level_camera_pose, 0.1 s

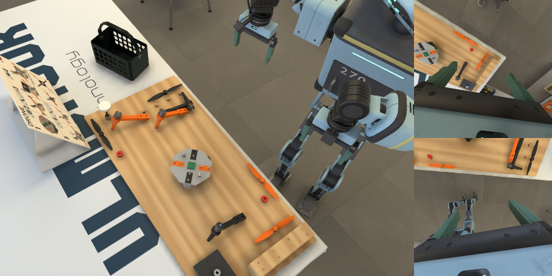R 201 781 859, 0 100 0, -80 0 60, 110. L 378 802 507, 0 100 0, 80 0 -60, 110. Base. Camera 1946, 6 83 55, 100 -7 0
R550695465500600500420500560110 L595700377500600500580500440110 B500500500

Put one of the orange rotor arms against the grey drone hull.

B506496495
